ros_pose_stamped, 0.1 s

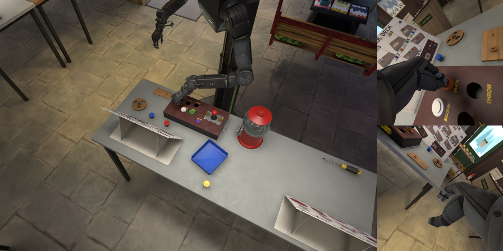R 347 -284 950, 0 0 -100, 77 64 0, 50, tips 13 8 105, 20 70 106, 5 71 105, -8 33 56, -18 33 50. L 402 216 887, 4 0 -100, -100 8 -4, 0, tips 13 -35 104, 20 -41 105, 5 -41 105, -8 -34 54, -18 -33 49. Base. Camera 683 1109 2090, -20 -50 -84, -93 37 0
right_pose: {position: {x: 0.3466, y: -0.2837, z: 0.9502}, orientation: {x: 0.422, y: 0.907, z: 0.001, w: 0.000}}
right_gripper: {position: 0.0497}
right_thumb: {thumb_x: 0.0125, thumb_y: 0.0080, thumb_z: 0.1046}
right_index: {index_x: 0.0202, index_y: 0.0700, index_z: 0.1056}
right_middle: {middle_x: 0.0051, middle_y: 0.0706, middle_z: 0.1055}
right_ring: {ring_x: -0.0085, ring_y: 0.0334, ring_z: 0.0558}
right_little: {little_x: -0.0183, little_y: 0.0328, little_z: 0.0498}
left_pose: {position: {x: 0.4023, y: 0.2160, z: 0.8873}, orientation: {x: -0.677, y: 0.736, z: -0.012, w: 0.013}}
left_gripper: {position: 0.0000}
left_thumb: {thumb_x: 0.0128, thumb_y: -0.0355, thumb_z: 0.1044}
left_index: {index_x: 0.0197, index_y: -0.0413, index_z: 0.1053}
left_middle: {middle_x: 0.0054, middle_y: -0.0408, middle_z: 0.1051}
left_ring: {ring_x: -0.0084, ring_y: -0.0336, ring_z: 0.0540}
left_little: {little_x: -0.0181, little_y: -0.0329, little_z: 0.0491}
base: {forward: 0.0000, left: 0.0000, turn_left: 0.000}

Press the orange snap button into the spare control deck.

right_pose: {position: {x: 0.3465, y: -0.2836, z: 0.9503}, orientation: {x: 0.422, y: 0.907, z: 0.001, w: 0.001}}
right_gripper: {position: 0.0492}
right_thumb: {thumb_x: 0.0126, thumb_y: 0.0081, thumb_z: 0.1047}
right_index: {index_x: 0.0201, index_y: 0.0699, index_z: 0.1054}
right_middle: {middle_x: 0.0050, middle_y: 0.0700, middle_z: 0.1054}
right_ring: {ring_x: -0.0085, ring_y: 0.0333, ring_z: 0.0558}
right_little: {little_x: -0.0182, little_y: 0.0328, little_z: 0.0498}
left_pose: {position: {x: 0.4031, y: 0.2156, z: 0.8819}, orientation: {x: -0.677, y: 0.736, z: -0.012, w: 0.013}}
left_gripper: {position: 0.0005}
left_thumb: {thumb_x: 0.0138, thumb_y: -0.0475, thumb_z: 0.0994}
left_index: {index_x: 0.0177, index_y: -0.0353, index_z: 0.1023}
left_middle: {middle_x: 0.0044, middle_y: -0.0358, middle_z: 0.1021}
left_ring: {ring_x: -0.0084, ring_y: -0.0336, ring_z: 0.0520}
left_little: {little_x: -0.0170, little_y: -0.0329, little_z: 0.0478}
base: {forward: -0.0001, left: 0.0000, turn_left: 0.000}
